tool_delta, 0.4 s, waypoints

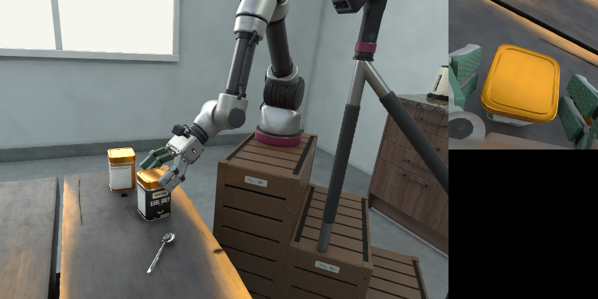R -156 385 782, -63 63 -46, -60 0 80, 98. Camera 495, 3 35 94, 100 -7 0

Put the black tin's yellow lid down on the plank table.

R521500499500506500500
